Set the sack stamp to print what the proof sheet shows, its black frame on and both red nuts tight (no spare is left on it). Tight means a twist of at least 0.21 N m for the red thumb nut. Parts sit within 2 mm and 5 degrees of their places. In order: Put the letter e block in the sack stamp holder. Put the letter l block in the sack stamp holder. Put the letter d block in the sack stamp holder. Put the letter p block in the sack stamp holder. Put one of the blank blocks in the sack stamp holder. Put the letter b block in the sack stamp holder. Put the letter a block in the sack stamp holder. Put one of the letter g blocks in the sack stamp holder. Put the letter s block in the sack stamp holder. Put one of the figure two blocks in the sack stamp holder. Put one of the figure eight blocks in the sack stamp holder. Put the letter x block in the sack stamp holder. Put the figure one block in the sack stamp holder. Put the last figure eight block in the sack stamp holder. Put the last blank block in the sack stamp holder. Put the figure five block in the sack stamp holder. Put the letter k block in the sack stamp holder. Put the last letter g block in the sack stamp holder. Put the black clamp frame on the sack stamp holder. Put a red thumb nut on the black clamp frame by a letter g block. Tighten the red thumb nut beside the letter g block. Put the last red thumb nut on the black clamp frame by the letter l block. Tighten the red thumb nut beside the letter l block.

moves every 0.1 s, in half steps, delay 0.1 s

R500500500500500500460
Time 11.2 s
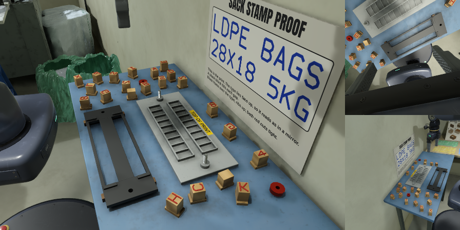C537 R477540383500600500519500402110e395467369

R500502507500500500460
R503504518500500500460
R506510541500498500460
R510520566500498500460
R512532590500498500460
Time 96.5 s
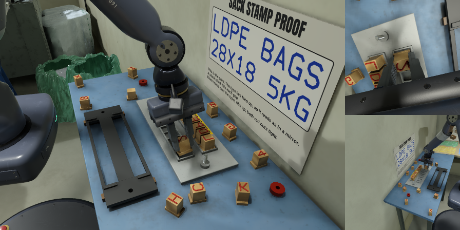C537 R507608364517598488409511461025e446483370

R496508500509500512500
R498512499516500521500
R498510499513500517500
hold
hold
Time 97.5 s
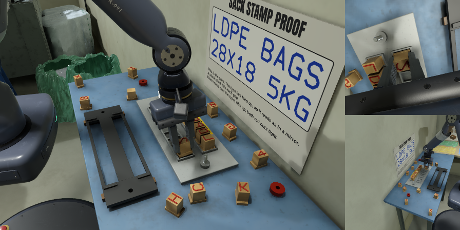C537 R507608363514598490408510461025e447484369

R496504500
R493504500
R497506498507500511500
R502510497516500521500
R504508498513500517500
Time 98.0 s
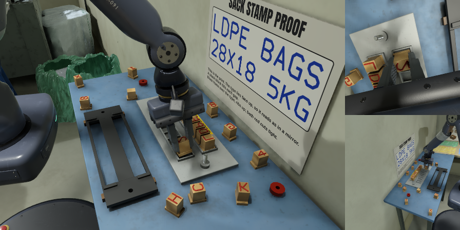C537 R507608363514599490408509461025e448484369

R501502498
hold
hold
R500502500506500506500
R503504499511500513514
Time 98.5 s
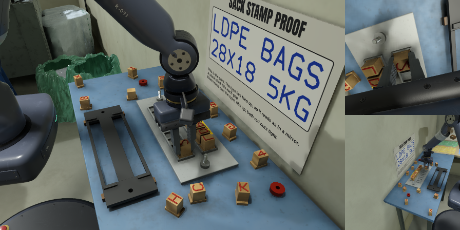C537 R507610363506600496408504462025e450486367

R503504499508500510510
R501500498
hold
R498496499
R500486500
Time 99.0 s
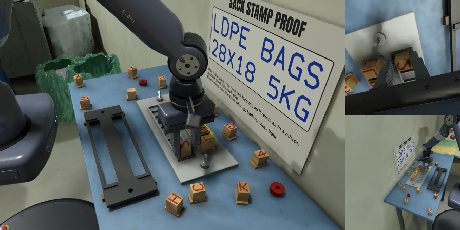C537 R508610363500600501407500462035e453488366

R500472500
R498462499
R496460500500500500504
R487468506
R475482518500502500500
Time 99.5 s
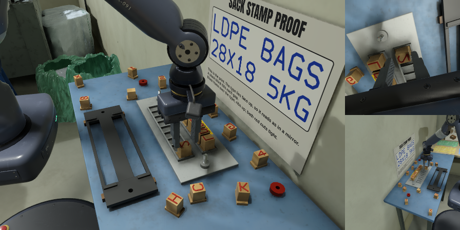C537 R508603363500600501408500462035e448484366

R454490535500504500497
R434496549500506500500
R414498563500508500500
R404500569500508500500
R400502571500508500500
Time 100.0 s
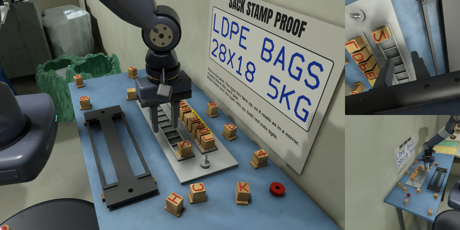C537 R494601374500600500406500466036e438478371

R399502573502510501500
R399500573502510501500
R398500574500508500500
R401502574500508500500
R401504574502510501500
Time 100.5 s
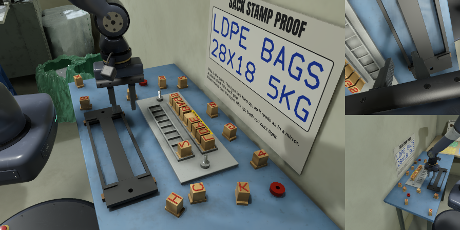C537 R467601394501600500403501474036e422472379

R403504573501510503500
R404504571501508503500
R418506561502506501500
R434510549502506501500
R455510536
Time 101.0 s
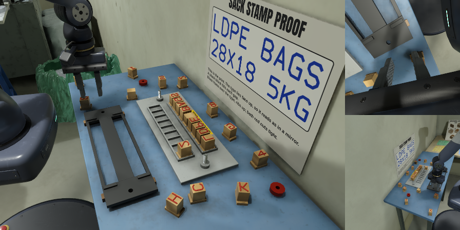C537 R441603412501600499402501481036e411470384

R473506521502502501500
R488502509502502501500
hold
hold
hold
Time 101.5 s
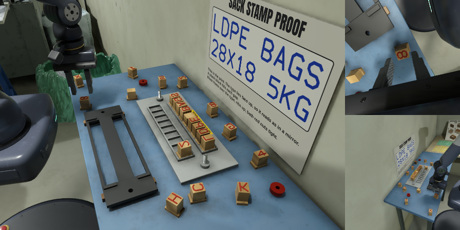C537 R434604418501600499401501484036e410470387

hold
hold
R503500499
hold
R501500498
hold
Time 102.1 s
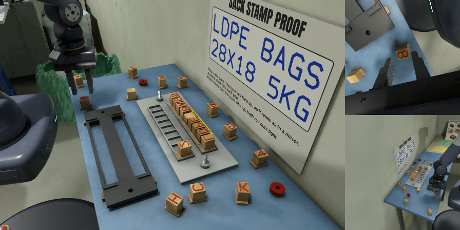C537 R435604418500600500401500484036e410470388

hold
R499510497
R499522497
R499534497
R499538497
R499532497
R499522497
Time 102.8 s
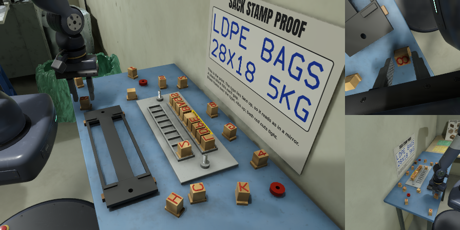C537 R434612418500600499401500484036e417474396

R499510497
hold
hold
R500498500500500500478
hold
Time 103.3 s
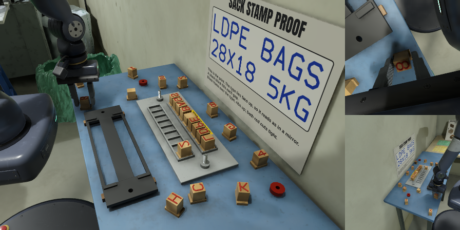C537 R434614417500600500401500484036e418475397

hold
R499500497
R499498497
R499488497
R500474500
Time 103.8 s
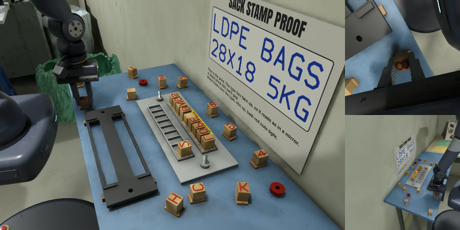C537 R434613417500600499401500484025e418475397

R500456500
R501446498
R510448492
R522458483498498499500
R544470468497496498500
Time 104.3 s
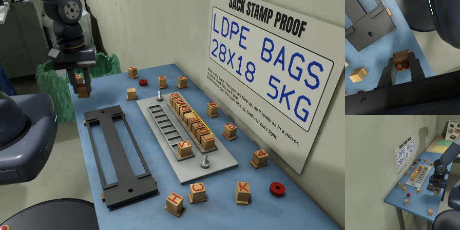C537 R436601417501600500401500484025e409470386

R564482454495494497500
R580492443494492494500
R593498437494492494500
R599498435492492493500
R600496433492490493500
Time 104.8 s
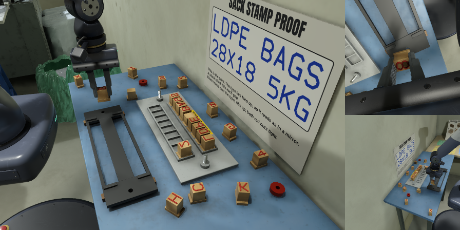C537 R456598403504600496403503477025e412469380

R600498433493490491500
R600500433493490491500
R598502432493490491500
R595502430493492491500
R594502432493492491500
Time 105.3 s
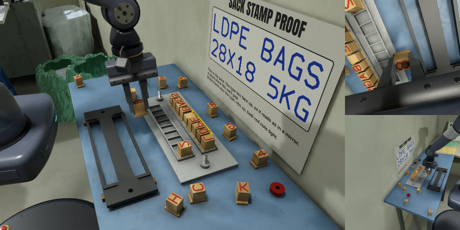C537 R482598385511599491405507469025e424472378

R589504439492490493500
R576506450494492494500
R562506458497494494500
R541504471499496495500
R524504484498498496500
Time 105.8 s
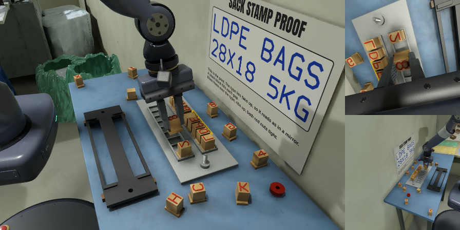C537 R503599371516598488408511462025e437477373

R511502493498498499500
hold
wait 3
R498498499
R496498500
hold
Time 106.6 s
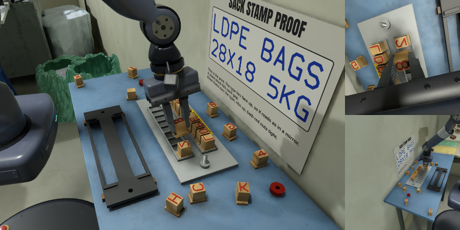C537 R505599369517598488409511461025e439478373

hold
hold
R498516499
R498532499
R499538497
R501532498
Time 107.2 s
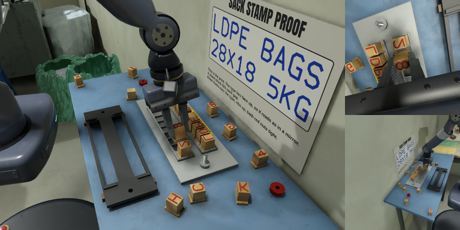C537 R505604369517598488409511461025e441480373

R500522500
R497514501
R495508501
R495506501502500501500
R498506499509500512500
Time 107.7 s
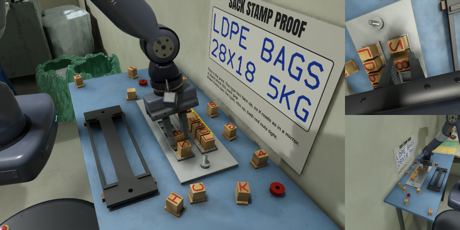C537 R504608370517598487409511461025e445482373

R501510498516500521500
R502508501513500517500
hold
R499498502
hold
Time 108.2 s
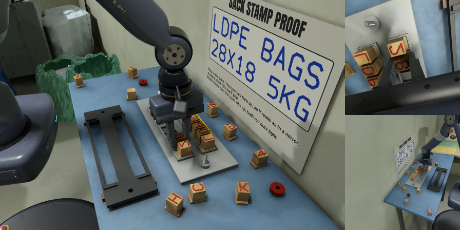C537 R505610369507600495408504462025e449485371

R499498502502500501500
R499502502508500507500
R500504500511500513515
R500504500508500510510
hold
hold
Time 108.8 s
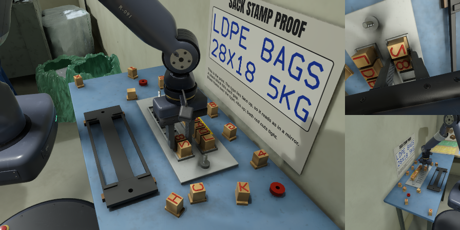C537 R505611369500600500408500462035e451487369

R498496499500500500500
R498486499
R498472499
R498460499
R497456501500500500504
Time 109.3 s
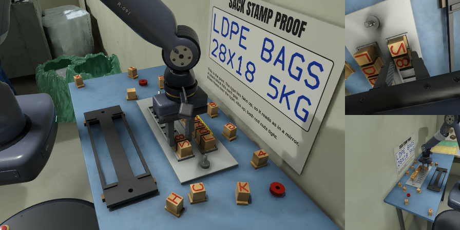C537 R505608369500600501408500462035e450485369

R489466507500494500500
R477480519500488500497
R459492538500476500500
R441500556500464500500
R425500572500456500500
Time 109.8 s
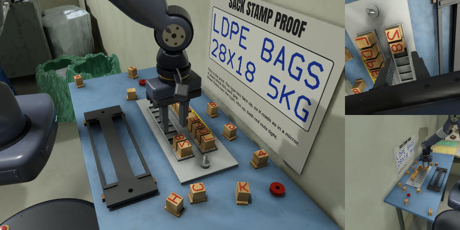C537 R500601374500600500412500453036e442480371

R412498583500450500500
R404498587500446500500
R404498585500446500500
R405498586502446501500
R411498584501446503500
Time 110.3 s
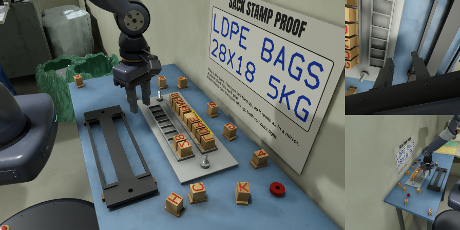C537 R477601396501600499443500418036e429474380

R410502589501446503500
R410502589502448501500
R408502585502446501500
R410500582502446501500
R412500585502446501500
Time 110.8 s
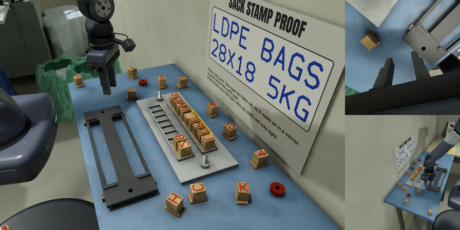C537 R453601419500600499490499401036e417472388

R415502589502446501500
R412504590501448503500
R410504589501448503500
R424508574502454501500
R442514554502466501500
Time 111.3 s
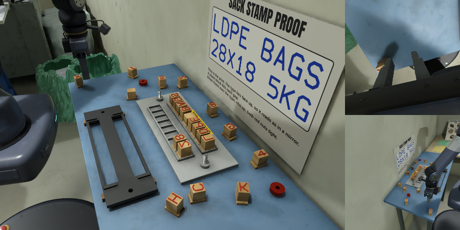C537 R429602443501600499539499408036e409474399

R463512536501478503500
R477508523501486503500
R489502510502494501500
hold
hold
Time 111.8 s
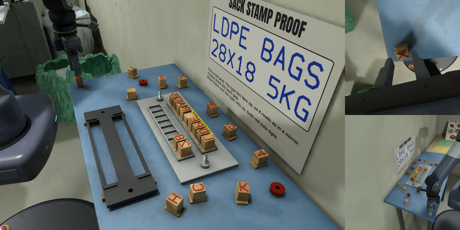C537 R419605452500600499556499417036e406476406

hold
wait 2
R504500498
hold
hold
R499498497
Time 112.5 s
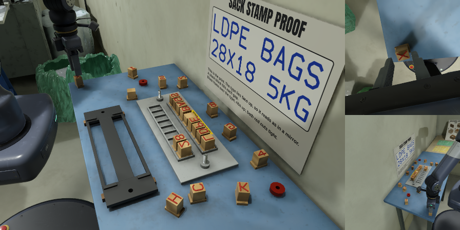C537 R419605452500600500556500417036e406476406

hold
R499500497
R499510497
R499522497
R502534497
R502538497
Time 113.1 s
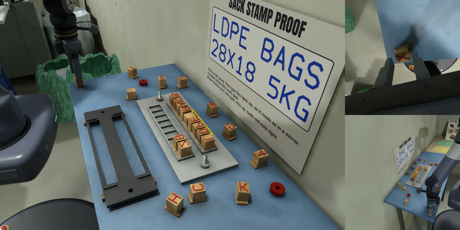C537 R419608452500600500556500417036e407477408

R501530498
R501520498500498500478
hold
R501502498
hold
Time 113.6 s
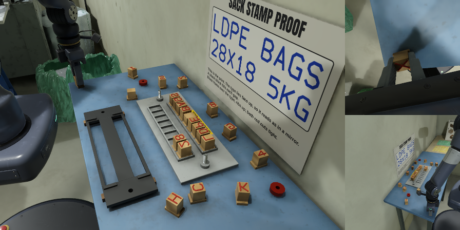C537 R420614452500600499557500418025e409480414

R501498498
R498486499
R498472499
R500456500
R504446498
R509448489500496500500
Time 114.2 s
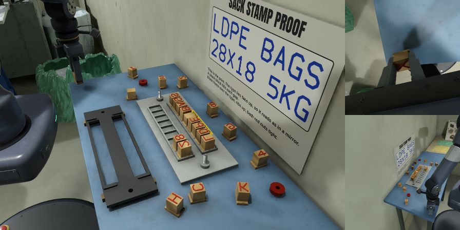C537 R420608452500600500557500418025e407478410

R519458479499492502500
R541472462497482501500
R560482445495472501500
R574490430495466501500
R581496422495462501500
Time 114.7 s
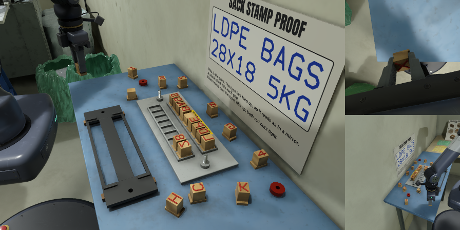C537 R428599444499600498567499426025e408473398

R588498415493458500500
R591498417492458498500
R589500420492460498500
R587500419492458498500
R586498421493458496500
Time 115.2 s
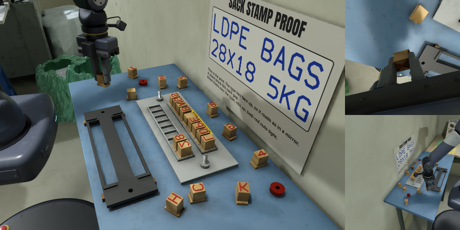C537 R451598423500600492590497456025e416472390

R586498421493460496500
R587500419493460496500
R587502419493458496500
R586502418491458495500
R586500418492458493500
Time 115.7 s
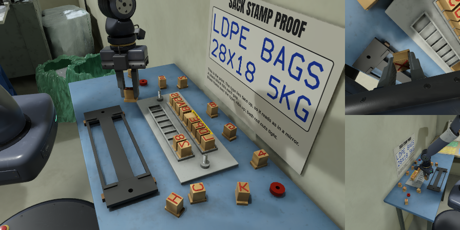C537 R474598401506599488600494493025e425473384

R588502417494458494500
R587502419494460494500
R574504430494466494500
R558504446496474495500
R539504465498482496500
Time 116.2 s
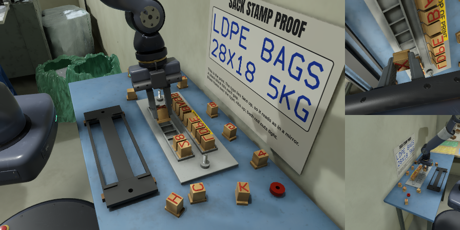C537 R496599380514598487595490530025e435477377

R523502481499488497500
R511500490
hold
hold
hold
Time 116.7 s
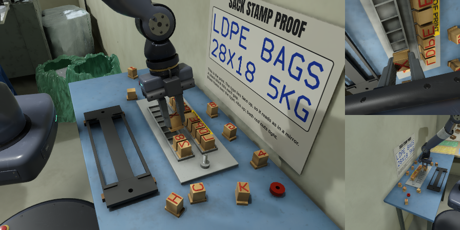C537 R502600375517598488591489539025e438478375

hold
hold
R497498501
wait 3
R500516500
R500530500
R500534500498500499500
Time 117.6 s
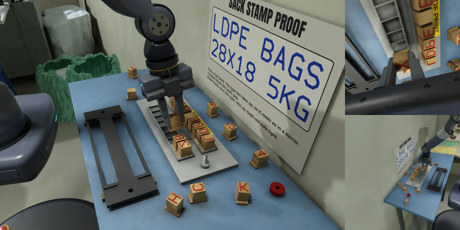C537 R502601375517598487591489539025e439478375

R501530498
R501524498
R498516499
R496508500
R493504500502500501500
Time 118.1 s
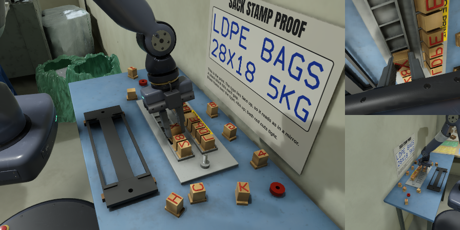C537 R503608375517598487591489539025e444482376

R497506498509500512500
R500508496516500521500
R502506497513500517500
hold
hold
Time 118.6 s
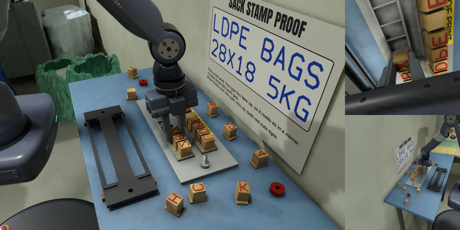C537 R502610375507600495592496538025e448484374

hold
R500502500505500508500
R500506500511500513515
R500504500508500510510
R500500500
